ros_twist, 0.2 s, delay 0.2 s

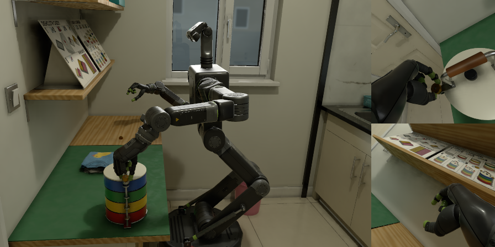R 421 -318 240, 67 47 -57, 47 33 82, 26, tips 15 18 124, 15 75 125, 7 43 74, -10 40 66, -22 39 59. L 384 672 202, 0 0 -100, -96 -26 0, 3, tips 4 -34 125, 28 -59 125, 7 -44 69, -10 -41 63, -21 -41 56. Base. Camera 305 1635 700, -11 -94 -31, -99 11 3

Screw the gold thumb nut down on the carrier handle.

right_twist: {linear: {x: 0.000, y: 0.000, z: 0.000}, angular: {x: 0.00, y: 0.00, z: 0.00}}
right_gripper: {position: 0.026}
right_thumb: {thumb_x: 0.000, thumb_y: 0.000, thumb_z: 0.000}
right_index: {index_x: 0.000, index_y: 0.000, index_z: 0.000}
right_middle: {middle_x: 0.000, middle_y: 0.000, middle_z: 0.000}
right_ring: {ring_x: 0.000, ring_y: 0.000, ring_z: 0.000}
right_little: {little_x: 0.000, little_y: 0.000, little_z: 0.000}
left_twist: {linear: {x: -0.001, y: 0.001, z: -0.002}, angular: {x: 0.00, y: 0.00, z: 0.00}}
left_gripper: {position: 0.009}
left_thumb: {thumb_x: 0.017, thumb_y: 0.019, thumb_z: 0.003}
left_index: {index_x: -0.014, index_y: -0.025, index_z: 0.003}
left_middle: {middle_x: 0.000, middle_y: 0.000, middle_z: 0.000}
left_ring: {ring_x: 0.000, ring_y: 0.000, ring_z: 0.000}
left_little: {little_x: 0.000, little_y: 0.000, little_z: 0.000}
cmd_vel: {linear: {x: 0.000, y: 0.000}, angular: {z: 0.00}}
